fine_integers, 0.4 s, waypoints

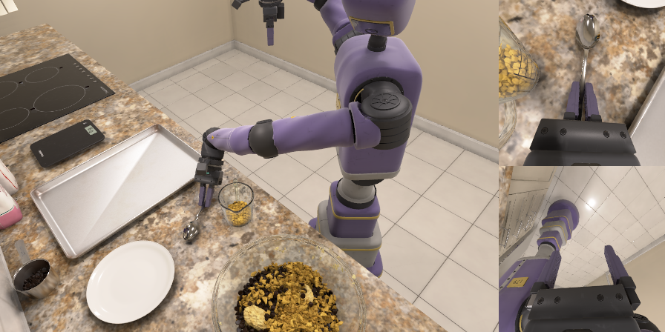R 268 -293 295, 0 0 -100, 0 -100 0, 68. L 452 132 15, 17 68 -71, 98 -21 3, 8. Camera 247 688 697, 9 -71 -70, -100 -6 -7
26762,-29322,29492,-31398,-6,22,6800,45246,13224,1481,-19762,-16189,-8380,847

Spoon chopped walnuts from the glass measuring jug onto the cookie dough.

26718,-29298,29510,-31407,-8,0,6800,42501,12497,12793,-21360,-16157,-6977,0
